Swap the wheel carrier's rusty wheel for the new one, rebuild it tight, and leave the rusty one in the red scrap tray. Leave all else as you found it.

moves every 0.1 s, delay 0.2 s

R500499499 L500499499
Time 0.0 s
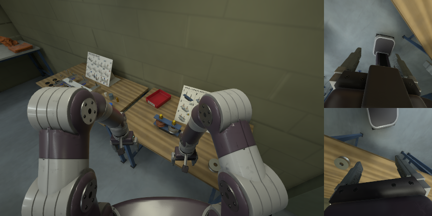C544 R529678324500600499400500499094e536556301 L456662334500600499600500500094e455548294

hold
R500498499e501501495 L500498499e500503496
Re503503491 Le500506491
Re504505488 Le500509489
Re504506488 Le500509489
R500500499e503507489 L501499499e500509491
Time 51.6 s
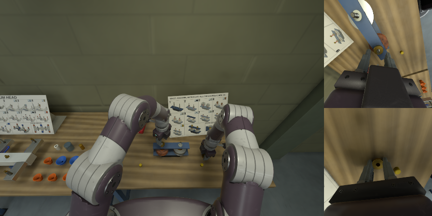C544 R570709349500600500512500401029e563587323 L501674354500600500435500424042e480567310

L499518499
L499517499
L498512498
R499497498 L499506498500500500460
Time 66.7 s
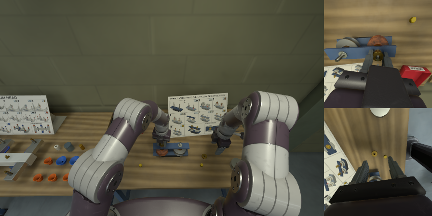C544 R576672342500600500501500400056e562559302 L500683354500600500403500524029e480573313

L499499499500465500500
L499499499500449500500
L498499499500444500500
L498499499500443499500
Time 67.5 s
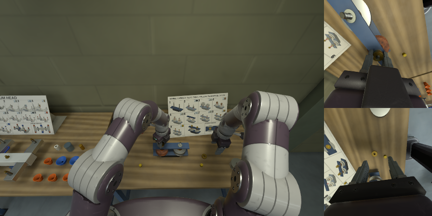C544 R576672342500600500501500400056e562558302 L500683354499600500448500414029e480573312

L499499499500443499500
L498499499500443499500
L498499499500442499500
L498499499500443499500
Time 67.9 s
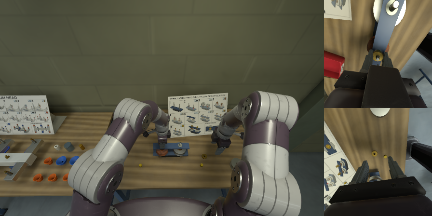C544 R576672342500600500501500400056e562558302 L500683354499600500529500404029e480573312

L498499499500443499500
L498499499500443499500
L498499499500442499500
L499499499500443499500
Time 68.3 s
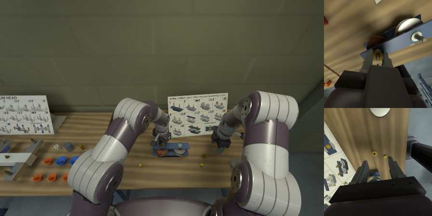C544 R576672342500600500501500400056e562558302 L500683354499600500590501457029e480573312

L499499499500443499500
L499499499500443499500
L498499499500443499500
L498499499500443499500
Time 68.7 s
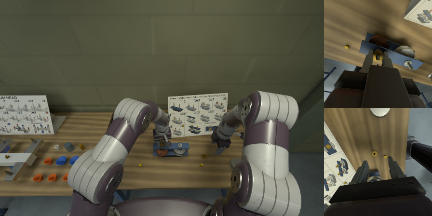C544 R576672342500600500501500400056e562558302 L501683354499600500592501538029e481573312

L498499499500443499500
L499499499500443499500
L499499499500442499500
L499499499501442499500
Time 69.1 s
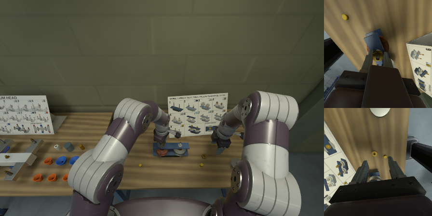C544 R576672342500600500501500400056e562558302 L500683354499600499534501594029e480573312

L499499499501443499500
L498499499501443499500
L498499499501443499500
L498499499501455499514
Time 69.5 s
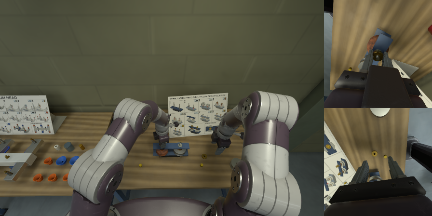C544 R576672342500600500501500400056e562558302 L500683354499600499453500588029e480573312

L498499499501477500500
L499499499
L500500499500500500500
L500500499500513500500
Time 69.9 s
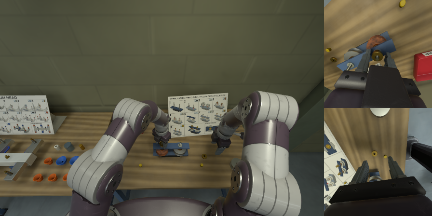C544 R576672342500600500501500400056e563558302 L500682354499600500421499562043e481573312

L499499499500535500500
L499499499500551500500
L499499499500557500500
L499499499501558500500
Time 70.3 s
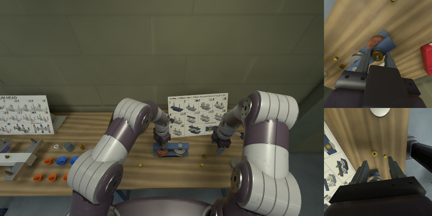C544 R576672342500600500501500400056e562559302 L500683354499600500454500589043e480573312

L499499499501557500500
L499499499500557500500
L499499499500557500500
L499499499500557500500
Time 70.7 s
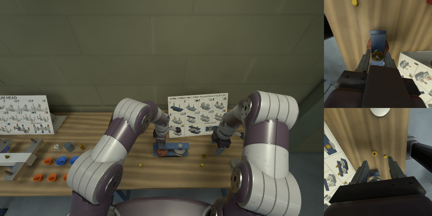C544 R576672342500600500501500400056e562559302 L500683354500600500535500594043e480573312

L499499499500557500500
L499499499500557501500
L499499499501557501500
L500500499501557500500
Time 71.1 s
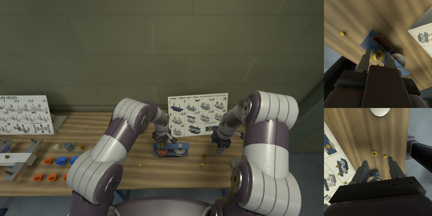C544 R576672342500600500501500400056e562559302 L500682354500600500593500537043e480573312

L500500499500557500500
L499499499500557500500
L499499499500557500500
L499499499501557501500
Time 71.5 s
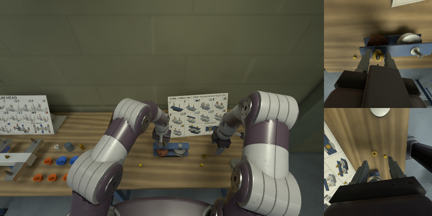C544 R576672342500600500501500400056e562559302 L501683354500600500590500456043e480573312

L499499499501557501500
L499499499500557500500
L499499499500557500500
L499499499501557500500
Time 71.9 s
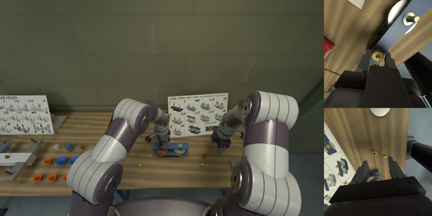C544 R576672342500600500501500400056e562558302 L500683354500600500527500404043e480573312

L499499499501557500500
L499499499501557501500
L499499499501557501500
L499499499500557500500
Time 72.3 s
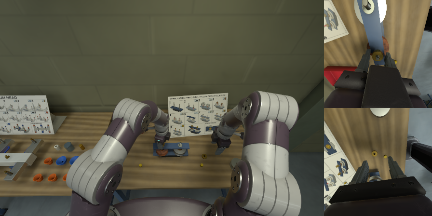C544 R576672342500600500501500400056e562559302 L500683354500600500447500415043e480573312

L499499499500557500500
L499499500501556500500
L499499499501557500500
L499499499500544500500
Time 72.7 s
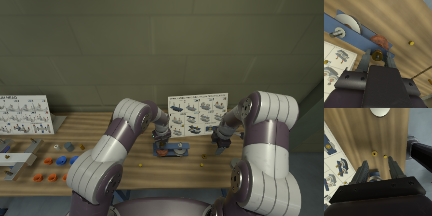C544 R576672342500600500501500400056e562559302 L500682354500600500402500482043e480573312

L499499499500522500500
L499500499500506500500
hold
hold
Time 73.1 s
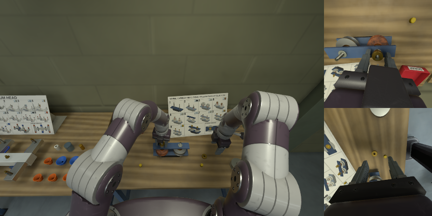C544 R576672342500600500501500400056e562558302 L500683354500600500403500523043e480573312

L500499499500500500460
L500499499500500500460
L499499499500500500469
hold
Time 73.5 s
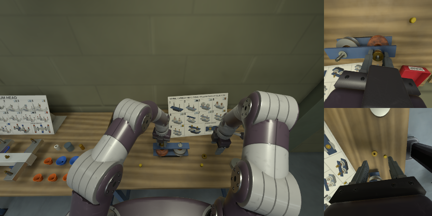C544 R576672342500600500501500400056e562559302 L501683354500600500403500523030e480573312

L499499499500487500500
L499499499500465500500
L499499499500449500500
L499499499500444500500
L499499499500443499500
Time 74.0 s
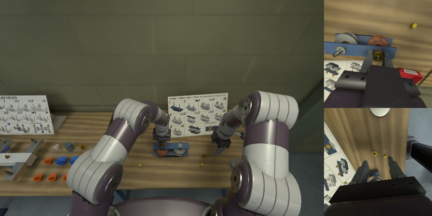C544 R576672342500600500501500400056e562559302 L501683354500600500400500490030e480573312

L499499499500443499500
L499499499500443499500
L499499499500443499500
L499499499500443499500
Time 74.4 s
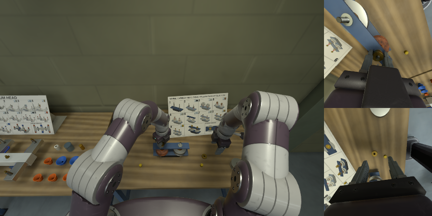C544 R576672342500600500501500400056e562559302 L501683354500600500440500420030e480573312

L499499499500442499500
L499499499500442499500
L499499499500443500500
L499499499500443500500
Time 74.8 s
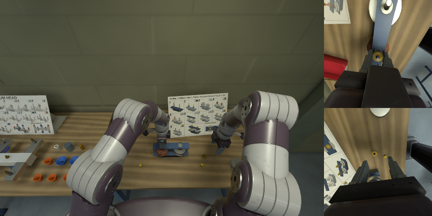C544 R576672342500600500501500400056e562558302 L501683354500600500520500402030e480573312

L499499499500443499500
L499498499500443499500
L499498499500443499500
L499498499500443499500
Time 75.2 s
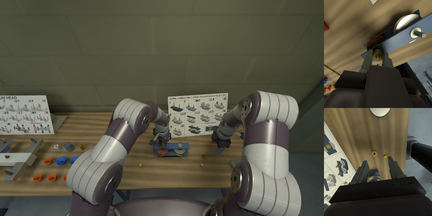C544 R576672342500600500501500400056e562559302 L501682354499600500586501448030e480573312

L499498499500443499500
L499498499500443499500
L499498499500443499500
L499498499500443498500
